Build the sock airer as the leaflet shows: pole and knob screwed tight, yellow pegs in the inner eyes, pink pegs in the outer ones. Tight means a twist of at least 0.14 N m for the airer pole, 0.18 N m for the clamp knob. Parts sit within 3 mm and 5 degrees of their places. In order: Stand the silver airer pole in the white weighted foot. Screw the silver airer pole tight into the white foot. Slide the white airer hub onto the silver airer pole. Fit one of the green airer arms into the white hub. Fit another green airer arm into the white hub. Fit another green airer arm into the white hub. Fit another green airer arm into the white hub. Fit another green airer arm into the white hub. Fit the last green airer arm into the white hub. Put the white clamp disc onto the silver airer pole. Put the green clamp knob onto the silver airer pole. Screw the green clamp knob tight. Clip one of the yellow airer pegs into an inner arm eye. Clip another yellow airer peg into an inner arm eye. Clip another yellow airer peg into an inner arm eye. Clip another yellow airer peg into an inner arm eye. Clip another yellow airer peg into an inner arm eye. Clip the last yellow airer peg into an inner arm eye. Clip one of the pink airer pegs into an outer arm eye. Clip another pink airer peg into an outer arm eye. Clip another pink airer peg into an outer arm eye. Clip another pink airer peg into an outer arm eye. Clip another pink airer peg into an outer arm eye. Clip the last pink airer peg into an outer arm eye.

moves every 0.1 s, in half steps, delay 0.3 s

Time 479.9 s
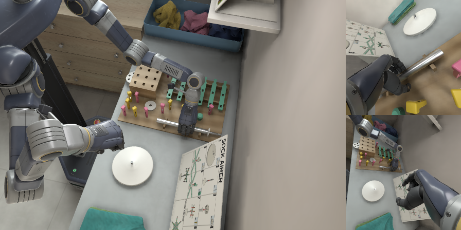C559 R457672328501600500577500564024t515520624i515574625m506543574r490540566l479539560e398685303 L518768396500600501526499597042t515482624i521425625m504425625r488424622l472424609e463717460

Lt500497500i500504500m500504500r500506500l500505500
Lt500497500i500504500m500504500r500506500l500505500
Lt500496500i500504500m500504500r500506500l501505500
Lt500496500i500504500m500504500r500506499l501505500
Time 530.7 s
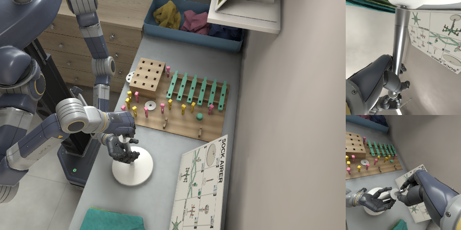C559 R462694350499600500590501543007t516530624i516560626m507544574r490541565l478540559e382678300 L469728350575434494495485599030t515475624i521431625m504431625r487431622l473428609e425732453

Rt495507500i505494500
Rt503509499i499491498
Rt509512498i494488496
Rt510511498i495488496
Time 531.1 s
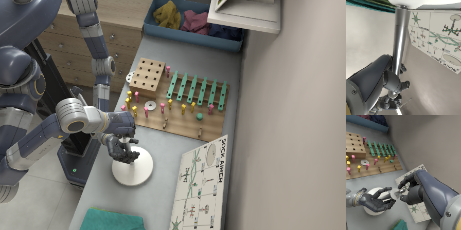C559 R462694350499600500590501543002t504533625i527557626m507544574r490541565l478540559e382679300 L469728350575434494495485599030t515475624i521431625m504431625r487431622l473428609e425732453

Rt510506499i496492497
Ri497493497
Rt510507498
Ri497492496
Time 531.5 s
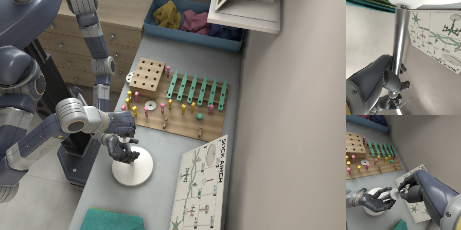C559 R462693350499600500590501543000t507539624i524552625m507544574r490541565l478540559e382679300 L469728350575434494495485599030t515475624i521431625m504431625r487431622l473428609e425732453

Rt511508497i496491496
Rt511509497
Ri497490496
Rt511511496
